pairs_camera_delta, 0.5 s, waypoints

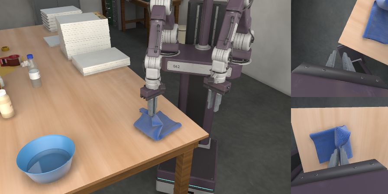R 32 74 1214, -1 86 52, -75 34 -57, 9. L 316 48 1181, 0 85 52, -66 -39 65, 24. Camera 1546, 0 -85 -52

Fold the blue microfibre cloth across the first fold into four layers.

R: position x=+54 y=+18 z=+70 rotation rx=+0.5 ry=+0.6 rz=+0.0 grip=-1 | L: position x=+0 y=+1 z=+0 rotation rx=+0.1 ry=-0.4 rz=-0.4
